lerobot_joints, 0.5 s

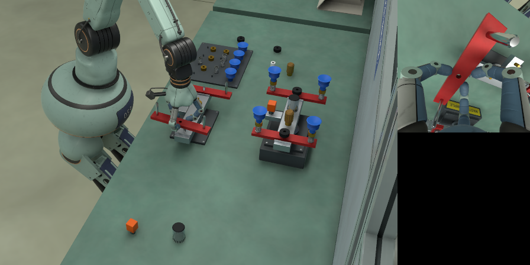R joints 34 10 112 7 50 -123, 341 -234 111, 0 -1 -100, 9 100 -1, 33, tips 0 -31 133, 20 12 131, -17 11 132. Torso joints 230. Base. Camera 780 -1466 1230, -22 71 -66, 96 29 -1
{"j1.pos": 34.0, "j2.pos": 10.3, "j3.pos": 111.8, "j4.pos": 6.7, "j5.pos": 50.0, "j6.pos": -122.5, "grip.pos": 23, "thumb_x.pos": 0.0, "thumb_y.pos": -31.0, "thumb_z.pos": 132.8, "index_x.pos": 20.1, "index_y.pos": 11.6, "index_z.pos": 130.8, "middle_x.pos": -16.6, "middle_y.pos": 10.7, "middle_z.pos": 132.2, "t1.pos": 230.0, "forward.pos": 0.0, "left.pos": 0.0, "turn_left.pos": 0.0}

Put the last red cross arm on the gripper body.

{"j1.pos": 31.0, "j2.pos": 9.9, "j3.pos": 113.8, "j4.pos": 6.4, "j5.pos": 48.2, "j6.pos": -124.5, "grip.pos": 13, "thumb_x.pos": 0.0, "thumb_y.pos": -26.7, "thumb_z.pos": 130.8, "index_x.pos": 20.5, "index_y.pos": 8.7, "index_z.pos": 130.0, "middle_x.pos": -15.7, "middle_y.pos": 5.7, "middle_z.pos": 130.6, "t1.pos": 230.0, "forward.pos": -0.1, "left.pos": 0.0, "turn_left.pos": 0.0}
